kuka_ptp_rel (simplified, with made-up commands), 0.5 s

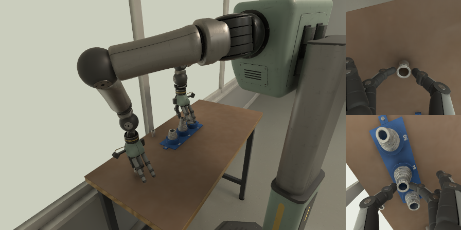R joints 86 -1 -116 74 -64 4 -13, 514 32 116, -2 0 -100, -100 0 2, 22, tips 0 -22 144, 23 78 145, 0 18 146, -23 79 145. L joints 79 67 -122 101 -50 -12 -58, 390 419 44, -2 1 -100, 100 1 -2, 34, tips 0 28 145, 23 -102 130, 0 -24 146, -23 -102 129. Torso joints 933. Base. Camera -272 716 645, 71 -55 -44, -63 -77 -5

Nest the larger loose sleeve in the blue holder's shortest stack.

R: PTP_REL {A1 -0.75, A2 -0.25, A3 -0.44, A4 -0.75, A5 0.56, A6 -0.29, A7 -0.35}
R: GRIP(7.6)
L: PTP_REL {A1 -0.08, A2 -0.05, A3 -0.04, A4 -0.08, A5 0.12, A6 -0.01, A7 -0.03}
L: GRIP(13.6)
L: SET_thumb({thumb_x 0.0, thumb_y -3.0, thumb_z 0.5})
L: SET_middle({middle_x 0.0, middle_y 6.8, middle_z -0.7})
L: SET_ring({ring_x 0.0, ring_y -0.3, ring_z -1.0})
